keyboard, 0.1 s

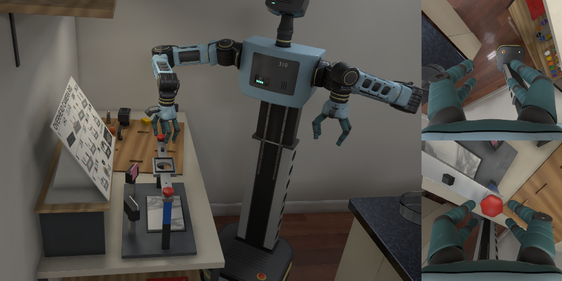R -115 723 1406, 0 100 -1, -64 0 76, 52, tips 19 -34 131, 19 34 131, -19 34 131, -19 -34 131. L 455 579 1212, 0 100 0, -89 0 46, 60, tips 19 38 131, 19 -38 131, -19 -37 131, -19 38 131. Base. Camera 978, 4 46 89, 100 -9 0

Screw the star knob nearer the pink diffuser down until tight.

R> a3 w2 q10 x1
